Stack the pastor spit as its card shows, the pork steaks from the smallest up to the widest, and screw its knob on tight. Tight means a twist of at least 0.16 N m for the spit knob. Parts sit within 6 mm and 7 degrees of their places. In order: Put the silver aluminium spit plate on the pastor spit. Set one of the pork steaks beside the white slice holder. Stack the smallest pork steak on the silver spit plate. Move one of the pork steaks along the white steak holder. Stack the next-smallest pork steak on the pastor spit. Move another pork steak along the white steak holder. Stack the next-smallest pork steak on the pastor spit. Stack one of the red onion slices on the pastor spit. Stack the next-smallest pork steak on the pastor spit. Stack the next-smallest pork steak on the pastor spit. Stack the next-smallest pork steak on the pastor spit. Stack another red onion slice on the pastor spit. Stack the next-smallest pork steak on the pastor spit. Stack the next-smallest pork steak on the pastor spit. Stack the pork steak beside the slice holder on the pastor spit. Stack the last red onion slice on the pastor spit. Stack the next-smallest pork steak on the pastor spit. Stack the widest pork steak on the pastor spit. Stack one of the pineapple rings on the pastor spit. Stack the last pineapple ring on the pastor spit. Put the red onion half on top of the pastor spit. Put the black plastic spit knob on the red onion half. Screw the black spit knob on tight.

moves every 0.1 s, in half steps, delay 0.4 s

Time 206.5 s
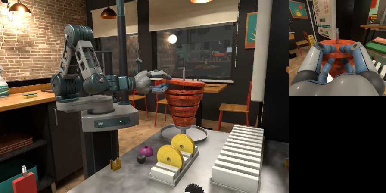C511 R524525474596500529521571433020t500481657i519500656m500520656r480500656e430475460

Rt500498500i502500500m500502500r498500500
Rt500496499i504500499m500504500r496500500
Rt500492499i507500499m500508500r492500500
Rt500491499i508500499m500509500r490500500
Rt500493500i506500500m500509500r491500500
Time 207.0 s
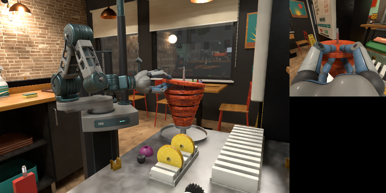C511 R524525474596501529520571433022t500480657i520500657m500520656r479500656e430474460

Rt500498501i503500501m500506501r493500501
R493502499r495500501
R477506495e483508503
R465510490m500499500r498500501e479510496
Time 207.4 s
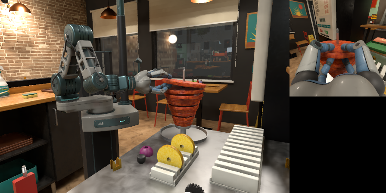C511 R524525474596500529521571433038t500472657i527500657m500529657r472500657e430474460

R459512488e470516505
R457512483499500501500m500497500r501500500e459512519
R453508479494500506500m500496500r502500500e454498519
R466514466483498517500m500496500r505500500e455476523
